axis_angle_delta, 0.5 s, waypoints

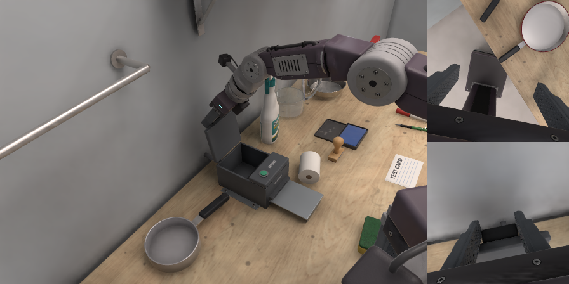R 530 -699 202, 45 -45 -77, -71 -71 0, 50. L 406 -18 421, 0 0 -100, 0 -100 0, 110. Camera 547 61 740, -1 -77 -64, -99 10 -11

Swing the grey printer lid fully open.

right position: 0.1 -0.1 -0.2; rotation: -0.76 -0.64 -0.10 0.3; gripper: 6.8
left position: 0.2 -0.2 0.0; rotation: 0.90 0.39 -0.20 0.1
